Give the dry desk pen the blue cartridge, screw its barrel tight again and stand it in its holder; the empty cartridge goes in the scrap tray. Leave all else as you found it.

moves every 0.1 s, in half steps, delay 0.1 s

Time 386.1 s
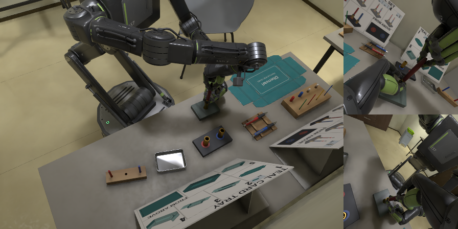C557 R542687402500600500408500540000t516542624i517552625m506544566r491540558l479540553e494631393 L543708403443531424420500560000t516464624i517444625m507455563r490457556l478458551e528715525

Rt501509497i501493497m501500500r500500501l500500501
Rt500502499i500499499m500499505
Rt500496500i499505500m499498508r500499506l500499506
Rt499495501i498505501m499499508l500499504
Ri499504501m500500503
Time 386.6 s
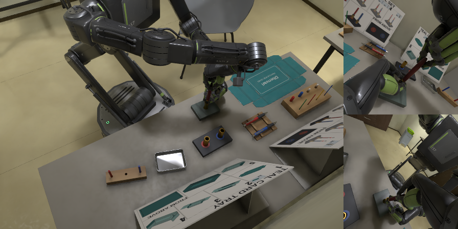C557 R542687402500600500408500540000t516541624i517553624m507543569r491540560l479540554e494631393 L543708403443531424420500560000t516464624i517444625m507455563r490457556l478458551e528715525

Ri499503501m500500502r500500502l500500502
Rt500499500m500501502r500500502
Ri499502501r499500503l500500503
Ri499502501
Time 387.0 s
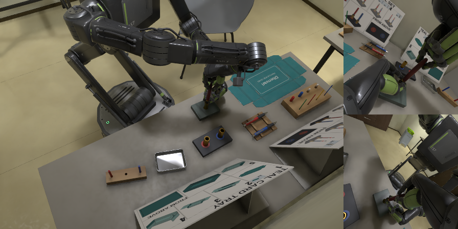C557 R542687402500600500408500540000t515536625i516557625m506543574r491540565l478540558e494631393 L543708403443531424420500560000t515464624i517444625m507455563r490457556l478458551e528715525

hold
hold
Ri500499499
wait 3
R498498501500502500500
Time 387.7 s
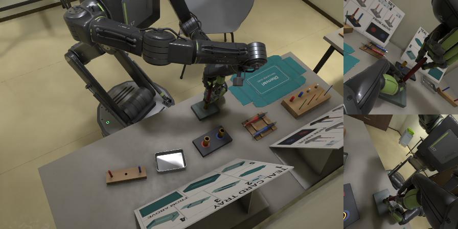C557 R542687402500600500408500540000t515536625i516558625m506544574r490540566l478540560e494631393 L543708403443531424420500560000t516464624i517444625m507455563r490457556l478458551e528715525

R498498499500520500500
R496498499500544500500
R496498499500558500500
R498498501499562498500
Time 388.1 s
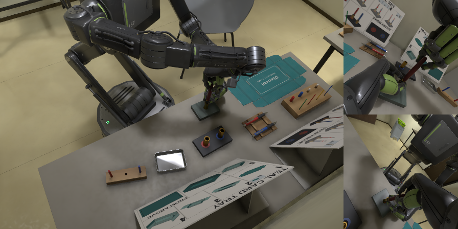C557 R542687402499600500420499560000t515536625i516558625m506544574r490540566l478540560e492631390 L543708403443531424420500560000t516464624i517444625m507455563r490457556l478458551e528715525

R498498501499560498500
R496496499502560499500
R498496501502562499500
R498498501500560500500
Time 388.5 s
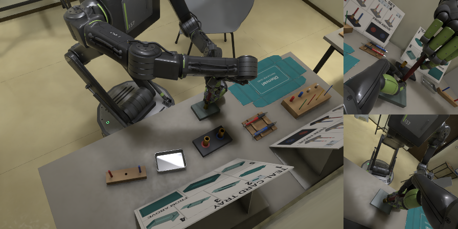C557 R542687401500600500455500590000t515536625i516558625m506544574r490540566l478540560e485632381 L543708403443531424420500560000t516463624i517444626m507455563r490457556l478458551e528715525

R498498501499560498500
R498496501501560498500
R498496501502560499500
R501498502500562500500
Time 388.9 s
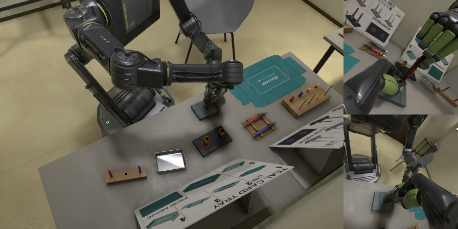C557 R542686402500600500500500600000t515536625i516558625m506544574r490540566l478540560e474631371 L543708403443531424420500560000t517463624i517444626m507455563r490457556l478458551e528715525

R501498502499562498500
R500498500499560498500i500500501
R500498500500560500500
R500498500500560500500
